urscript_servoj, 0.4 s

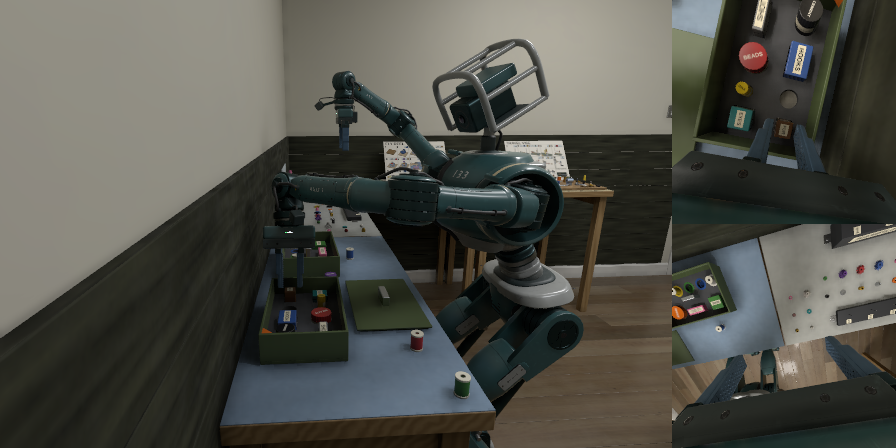R joints 151 54 -117 89 -56 115 -146, 382 -335 318, 0 0 -100, 0 -100 0, 110. L joints 100 29 -99 76 86 -102 135, 550 227 63, 0 34 -94, 100 0 0, 30. Torso joints 246. Base. Camera 506 1009 400, -7 -96 -26, -100 7 0
servoj([2.6387, 0.9500, -2.0361, 1.5536, -0.9806, 2.0148, -2.5468]) # right
rq_move(0) # right
servoj([1.7459, 0.4992, -1.7339, 1.3255, 1.4953, -1.7805, 2.3615]) # left
rq_move(186) # left
set_torso([0.246])
set_base([0.000, 0.000, 0.0000])

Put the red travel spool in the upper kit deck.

servoj([2.6400, 0.9475, -2.0351, 1.5498, -0.9794, 2.0174, -2.5477]) # right
servoj([1.8265, 0.8049, -1.6789, 1.6672, 1.5803, -1.8166, 2.3847]) # left
rq_move(172) # left
set_torso([0.245])
set_base([0.000, 0.000, -0.0001])
